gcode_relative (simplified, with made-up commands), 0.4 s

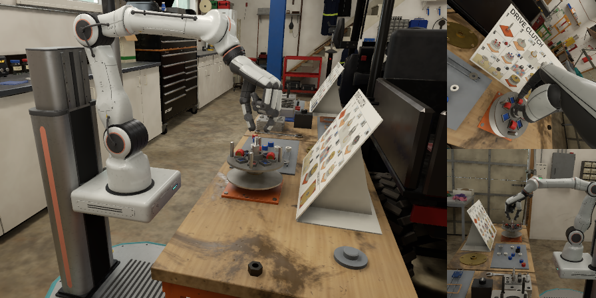R 523 -51 173, 0 -14 -99, 100 -5 1, 9, tips 21 45 177, 22 88 178, 9 63 102, -14 57 93, -30 55 84. Base. Camera 647 -954 419, -23 91 -33, 97 25 1

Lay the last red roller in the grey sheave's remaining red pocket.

G91 G1 X13.6 Y42.1 Z3.0 A6.7 B1.7 C6.6 S13.7
M100 (thumb) -0.2 -2.8 0.0
M100 (index) -1.2 2.7 0.0
M100 (middle) 0.3 -1.4 1.7
